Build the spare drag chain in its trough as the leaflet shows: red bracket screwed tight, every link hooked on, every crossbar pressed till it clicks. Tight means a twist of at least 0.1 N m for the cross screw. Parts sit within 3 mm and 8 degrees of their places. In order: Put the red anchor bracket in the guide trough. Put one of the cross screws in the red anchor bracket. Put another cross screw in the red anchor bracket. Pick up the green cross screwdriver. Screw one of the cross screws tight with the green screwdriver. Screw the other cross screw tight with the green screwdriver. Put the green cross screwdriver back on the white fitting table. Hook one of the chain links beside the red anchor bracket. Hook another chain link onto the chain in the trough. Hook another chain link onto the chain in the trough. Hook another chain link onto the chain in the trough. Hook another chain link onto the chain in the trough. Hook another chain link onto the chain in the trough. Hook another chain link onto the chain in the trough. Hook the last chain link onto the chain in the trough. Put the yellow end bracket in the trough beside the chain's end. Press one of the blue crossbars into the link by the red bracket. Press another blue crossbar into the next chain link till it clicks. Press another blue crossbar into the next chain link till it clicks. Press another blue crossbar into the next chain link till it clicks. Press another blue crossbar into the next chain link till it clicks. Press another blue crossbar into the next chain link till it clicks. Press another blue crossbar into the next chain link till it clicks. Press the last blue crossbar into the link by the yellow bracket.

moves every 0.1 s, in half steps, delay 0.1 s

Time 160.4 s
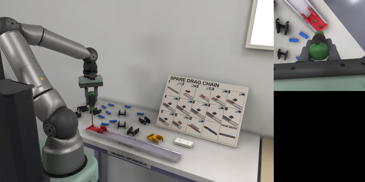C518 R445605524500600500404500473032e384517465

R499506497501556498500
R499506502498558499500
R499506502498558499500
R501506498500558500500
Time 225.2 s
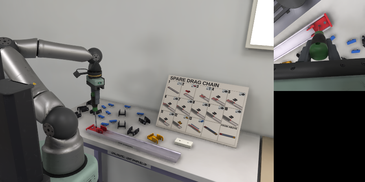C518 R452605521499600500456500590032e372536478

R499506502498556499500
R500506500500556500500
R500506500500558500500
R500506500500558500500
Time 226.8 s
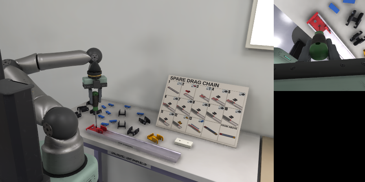C518 R451605520499600501596500528032e367560490

R502506501499556502500
R500506504497556501500
R496506503498558499500
R500506500500558500500
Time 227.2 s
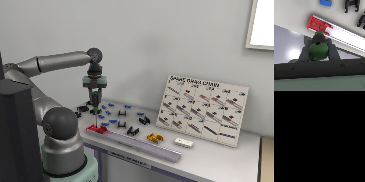C518 R451605521500600500598500480032e367565492

R501506498502558501500
R498506499500558500500
R498502499500542500500
R498498499500516500500
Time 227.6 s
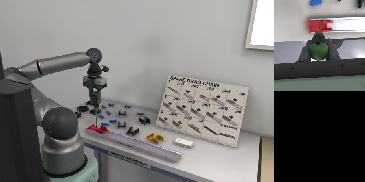C518 R451605520500600501585501448032e368569494

R498496499500498500500
R498496499500492500500
R502498501499492502500
R502496501
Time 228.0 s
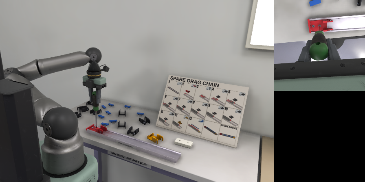C518 R451604520499600501588501452032e368568494

hold
R500496500
R502496501
hold
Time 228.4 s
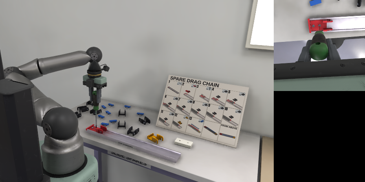C518 R451604520499600501588501452032e368568494

hold
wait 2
Re497494496
hold
Re498488492
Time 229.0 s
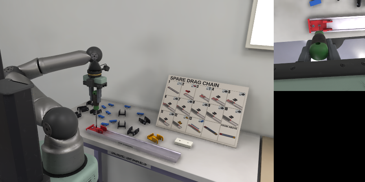C518 R451604520499600501588501452032e368567494

R500500500500480500500e496464479
R498498499501444498500
R498498499501418498500
R502500501500412500500
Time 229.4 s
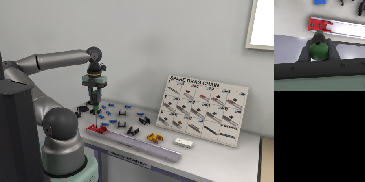C518 R451604520499600501600501496032e368557489

R502500501500412500500
R498498499501412498500
R498498499501412498500e505456475
R502498501500412500500
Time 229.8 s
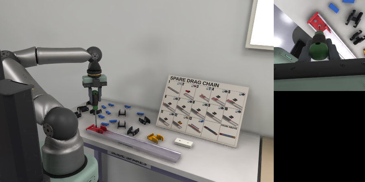C518 R451603520499600501585500553032e369546483

R502500501500412500500
R498500499501412498500
R498500499501410498500
R502500501500410500500
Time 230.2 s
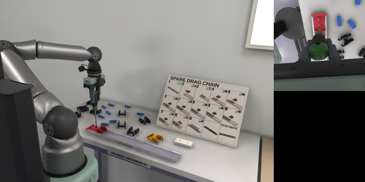C518 R452604521499600500532500595032e373535477

R500500500500412500500e524454474
R502500501500412500500e519466479
R500500500500412500500e519468479
R500498500500412500500
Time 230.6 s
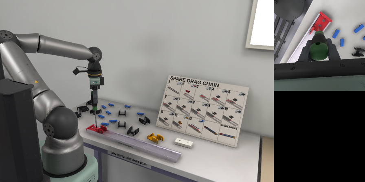C518 R452604521499600499466500594032e378526472

R497498498501412498500
R498500499501412498500
R502500501500412500500
R502498501500412500500
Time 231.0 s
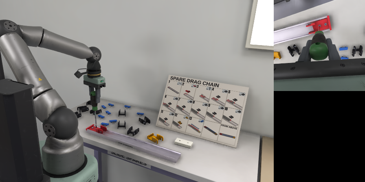C518 R451604521500600499410501544032e387515464

R499498502500412500500
R500500500500412500500
R500500500500412500500e555464476
R501498498502412501500e536478486
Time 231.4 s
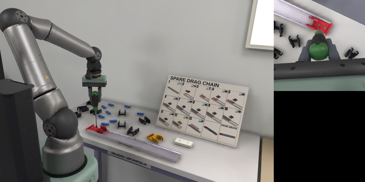C518 R451604521501600500401501485032e399506458

R501498498502412501500e517490494
R502500501500412500500e501502503
R501500503498412499500e498504503
R500498500500412500500e503500499
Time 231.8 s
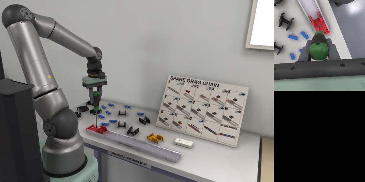C518 R451604521501600500432501427032e400505457

R500498500500430500500e503498499
R500500500500468500500
hold
R499500497500500500500
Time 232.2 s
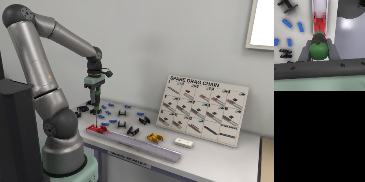C518 R451603521500600501458501409032e401505457

R498500499
hold
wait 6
R498500499
hold
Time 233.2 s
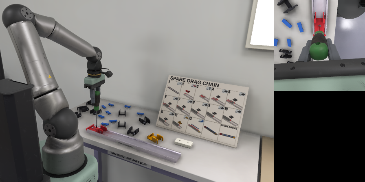C518 R451604521500600501458501409032e401505457

hold
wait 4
R500502500
R500504500
R502504501
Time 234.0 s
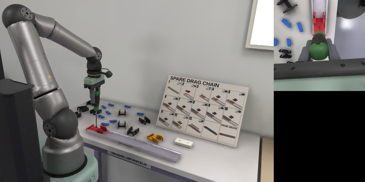C518 R451604521500600501458501409032e401505457

R502504501
R500504500
hold
R500504500
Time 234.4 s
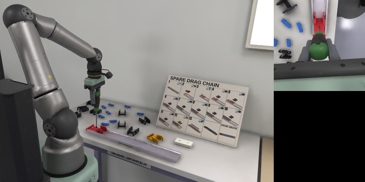C518 R451605521500600501458501409032e401505458

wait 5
R500504500
R500506500
hold
R500506500500512500500
R500506500500534500500
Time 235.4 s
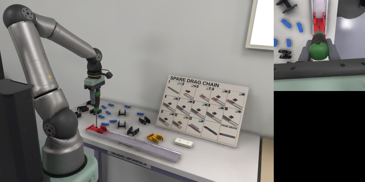C518 R451605521500600501457501410032e401505458

R500506500500552500500
R500506500500558500500
R500506500500558500500
R499506502498556499500
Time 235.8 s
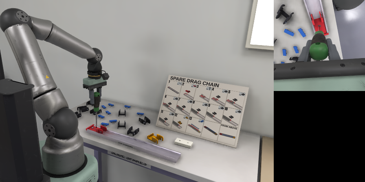C518 R451605521500600500423500436032e393510462

R499506502498556499500
R497506498501558498500
R497506498501558498500
R500506500500558500500
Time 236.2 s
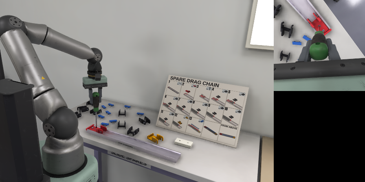C518 R451605521501600500405501469032e385517466

R502506501499558502500
R500506500500556500500
R499506502498556499500
R500506500500558500500
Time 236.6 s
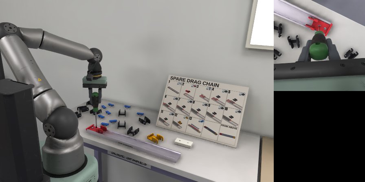C518 R451605521500600500401500512032e380523470

R500506500500558500500
R497506498501558498500
R499506502498558499500
R498506499500556500500
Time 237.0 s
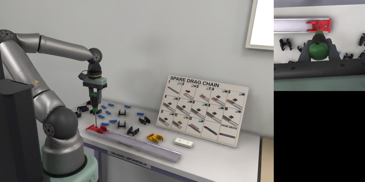C518 R451605521500600500418500557032e376530474

R500506500500556500500
R500506500500558500500
R498506499500558500500
R500508500500558500500
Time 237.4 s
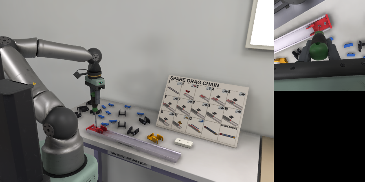C518 R452605521499600500445500584032e372536477

R499506502498558499500
R499506502498558499500
R500506500500556500500
R500506500500556500500
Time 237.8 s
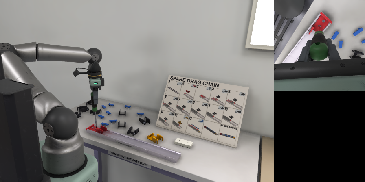C518 R451605521500600500486500599032e370543481

R500508500500558500500
R500506500500558500500
R498506499500558500500
R498506499500558500500
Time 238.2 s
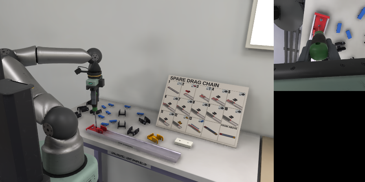C518 R452605521499600500528500596032e369549484

R498506499500558500500
R502508501499558502500
R501506503497556501500
R497506501498556499500
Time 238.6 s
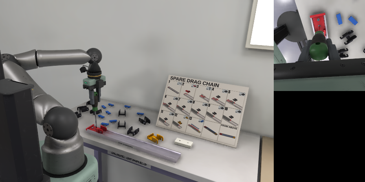C518 R452605521499600500570501571032e368554487

R498506499500558500500
R498508499500558500500
R502506501499558502500
R498506499500558500500
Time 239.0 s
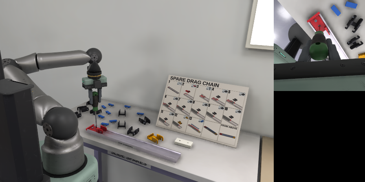C518 R452605520499600501594501535032e367560490

R498506499500556500500
R498506499500556500500
R502508501499558502500
R500506500499558502500
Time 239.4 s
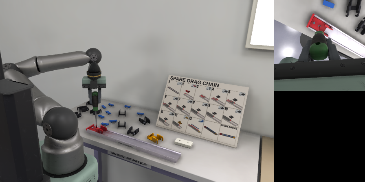C518 R451605520500600501600501498032e367565492

R501506503497558501500
R497506501498558499500
R498502499500542500500
R498498499500516500500
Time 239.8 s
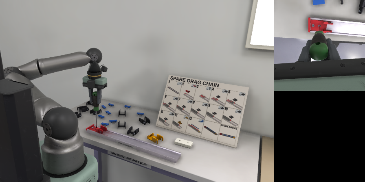C518 R451605520500600501590501457032e368569494

R502496501499498502500
R500498500500492500500
R500498500500492500500
R499496502
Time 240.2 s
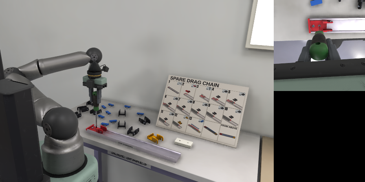C518 R451605520500600501591501458032e368568494

R500496500
R500494500
hold
R500498500
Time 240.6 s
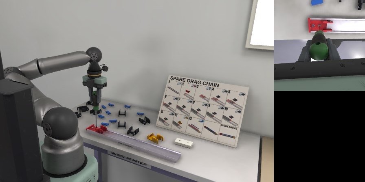C518 R451604521500600501591501459032e368568494

hold
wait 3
Re499492497
hold
Re499488493
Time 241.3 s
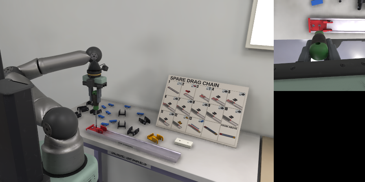C518 R451604520499600501591501459032e368566493

R499500502500480500500e497464480
R500498500500444500500
R500500500500418500500
R498500499501412498500
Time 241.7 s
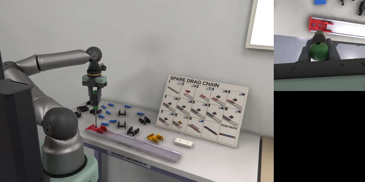C518 R451604521499600501599501486032e368557489

R498498499501412498500
R500498500500412500500
R500500500500412500500e510454478
R502500501500412500500
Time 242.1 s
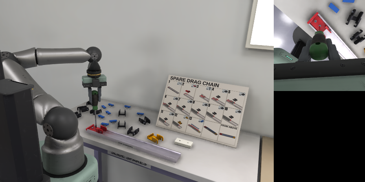C518 R451604521499600500586501551032e369546483

R502500501500410500500
R500498500500410500500
R497498496503412499500e516454468
R499500497503412499500
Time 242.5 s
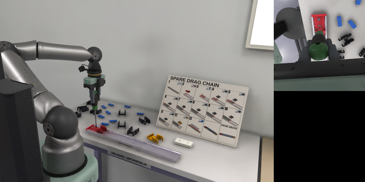C518 R451604521499600499534501594032e373535477

R502500501500412500500
R502498501500412500500e522460478
R500500500500412500500
R497500498501412498500
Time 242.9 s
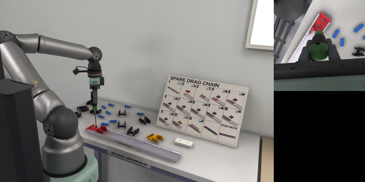C518 R451604521499600499459500591032e378525471

R498498499501412498500e534456469
R500498500500412500500
R501500503500412500500
R499498502500412500500
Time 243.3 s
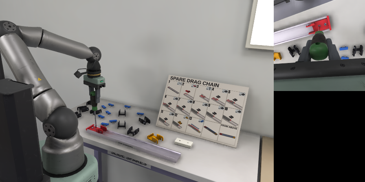C518 R451604521500600499415500553032e387515464

R498498499500412500500
R500500500500412500500
R500500500500412500500e554466473
R498498499500412500500e535480483
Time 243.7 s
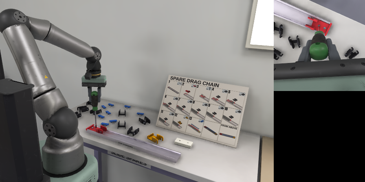C518 R451604521501600500401501487032e399506458

R501498498502412501500e510494494
R498500499500410500500e496502503
R500500500500412500500e499500502
R500500500500412500500e505498498
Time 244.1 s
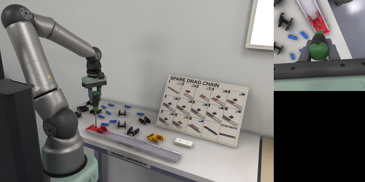C518 R450604521501600500431501427032e400505457

R500500500500432500500e505498498
R500498500500468500500
R500498500500492500500
hold
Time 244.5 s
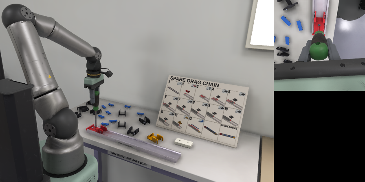C518 R450603521500600501465501406032e401505456

hold
hold
R502500501
hold
R502500501
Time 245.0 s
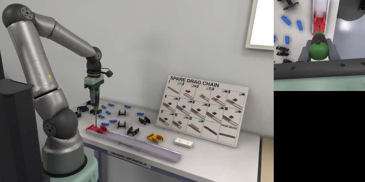C518 R451604521500600501465501406032e401505457

R503500499
hold
hold
R500500500
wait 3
R500500500
R500502500
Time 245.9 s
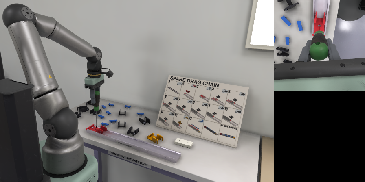C518 R451604521500600501465501406032e401505457

R500504500
R500504500
R500504500
R500504500
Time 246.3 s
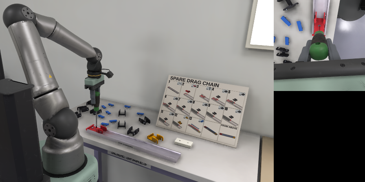C518 R451605521500600501465501406032e401505457

R500504500
hold
R500504500
hold
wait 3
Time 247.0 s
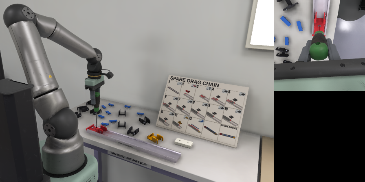C518 R451605521500600501465501406032e402505458

hold
R500506500
hold
R500506500500512500500
R500506500500536500500
R500506500500552500500
R499506502498556499500
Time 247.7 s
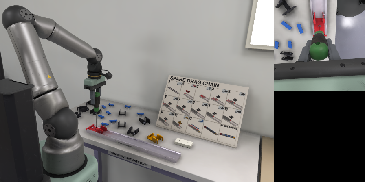C518 R451605521500600501444500417032e398507460

R499506502498556499500
R500506500500558500500
R498506499501558498500
R498506499501558498500
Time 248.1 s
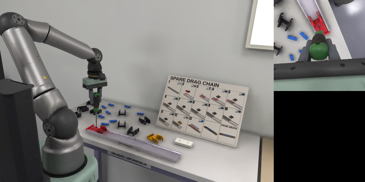C518 R451605521500600500415500448032e390513464

R500506500500558500500
R500506500500558500500
R500506500500556500500
R500506500500556500500
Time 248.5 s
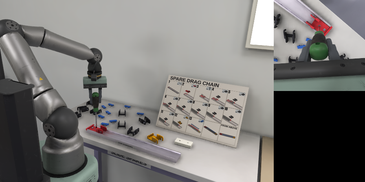C518 R451605521500600500401500489032e383519468

R500506500500558500500
R499506502498558499500
R499506502498558499500
R500506500500558500500
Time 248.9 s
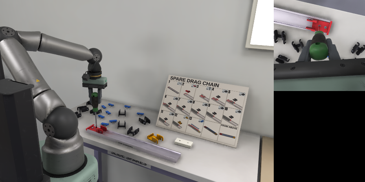C518 R451605521500600499407500537032e378526472

R500506500500556500500
R500506500500556500500
R500506500500558500500
R497506498501558498500
